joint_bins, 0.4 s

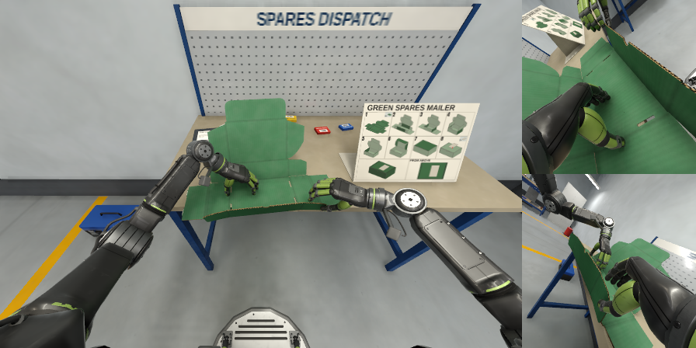R joints 9 54 -14 108 114 -49 -62, 431 -186 70, 25 54 -80, 33 73 59, 41, tips 14 19 125, 21 75 126, 4 75 125, -13 75 122, -28 77 109. L joints 47 20 -37 80 70 -85 -50, 518 74 16, 2 -1 -100, -10 99 -1, 83, tips 15 2 124, 21 -95 126, 4 -97 125, -12 -97 122, -27 -98 106. Torso joints 441. Base. Head 0 45. Camera 99 -2 532, 71 0 -71, 0 -100 0

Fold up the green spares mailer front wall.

199 99 93 72 124 70 117 106 128 128 128 128 129 128 128 128 128 128 128 128 128 128 128 128 128 128 128 128 128 128 222 128 128 128 128 128 128 128 128 128 128 128 128 128 128 128 128 128 128 128 128 128
